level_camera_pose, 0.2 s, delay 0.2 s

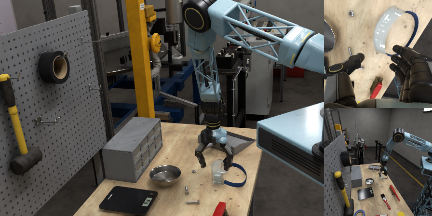R 165 864 1469, 1 100 -1, 100 -1 -10, 75, tips 0 -50 176, 30 48 178, 0 48 178, -30 48 178. Camera 1883, -3 37 93, 100 8 0
R541716617501600499600499490075t500500500i500500500m500500500r500500500

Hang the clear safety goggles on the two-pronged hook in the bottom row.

R544717630500600500595500468075
